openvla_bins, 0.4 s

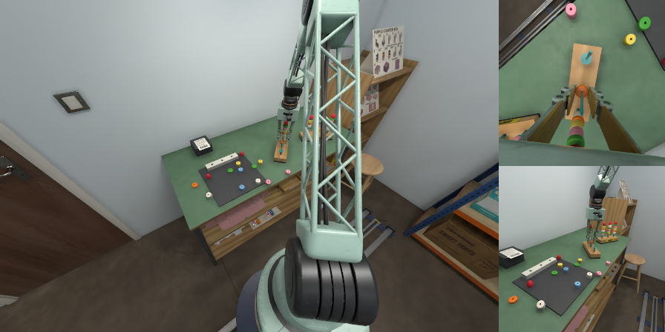R 228 -179 1123, 0 69 72, -98 -16 15, 33. Camera 785, 0 -69 -72

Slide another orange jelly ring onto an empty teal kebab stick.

128 130 130 128 128 128 67
